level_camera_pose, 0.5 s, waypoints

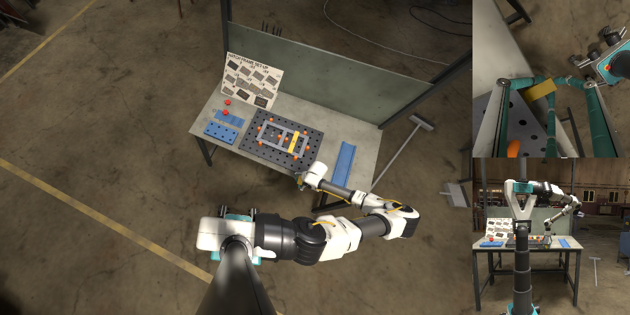R 410 1212 284, 0 100 0, -98 0 -20, 23, tips 0 -20 199, 9 6 199, -19 12 199. Base. Camera 2041, -1 93 36, 100 1 0
R603803321500600500402500480023t500500500i500500500m500500500 B500500500

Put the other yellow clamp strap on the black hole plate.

R603803317500600500404500473009t500511497i489491495m515490495
